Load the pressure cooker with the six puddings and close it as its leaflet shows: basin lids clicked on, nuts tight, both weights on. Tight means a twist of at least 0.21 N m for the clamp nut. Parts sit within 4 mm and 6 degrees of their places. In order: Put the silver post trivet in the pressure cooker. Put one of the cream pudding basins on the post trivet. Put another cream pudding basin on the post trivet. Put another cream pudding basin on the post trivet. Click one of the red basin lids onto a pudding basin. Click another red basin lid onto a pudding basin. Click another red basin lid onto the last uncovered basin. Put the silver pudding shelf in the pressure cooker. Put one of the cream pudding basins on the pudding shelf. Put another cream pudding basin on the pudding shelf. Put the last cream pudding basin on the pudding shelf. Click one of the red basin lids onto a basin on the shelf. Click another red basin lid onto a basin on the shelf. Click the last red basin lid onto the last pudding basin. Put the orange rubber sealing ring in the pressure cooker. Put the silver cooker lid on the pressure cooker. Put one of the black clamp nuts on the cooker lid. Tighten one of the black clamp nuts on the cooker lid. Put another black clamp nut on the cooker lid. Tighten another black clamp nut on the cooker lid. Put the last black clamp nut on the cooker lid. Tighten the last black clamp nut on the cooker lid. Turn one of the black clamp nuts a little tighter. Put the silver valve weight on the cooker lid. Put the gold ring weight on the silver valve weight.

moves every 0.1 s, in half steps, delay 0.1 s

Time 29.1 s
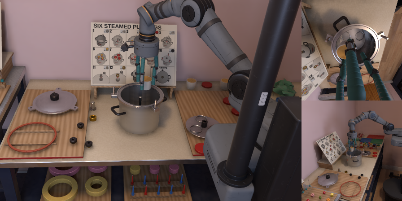C533 R506663546500600500570500428062e544572504

R502532501500504500500
R500540500500506500500
R501540498
R501542498
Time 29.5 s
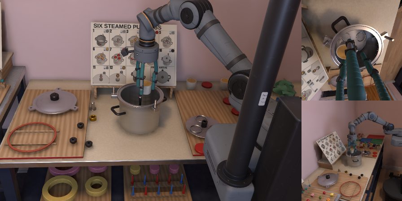C533 R506670546501600500568499426062e543574506

R500544500502502501500
R499546502
R502546501
R502544501
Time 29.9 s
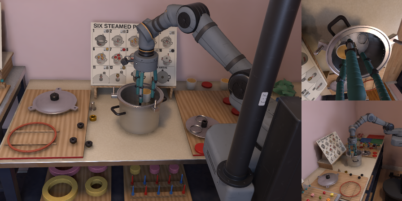C533 R506681546500600500567500426062e541578507

R502544501
R500544500
R500540500
R500532500
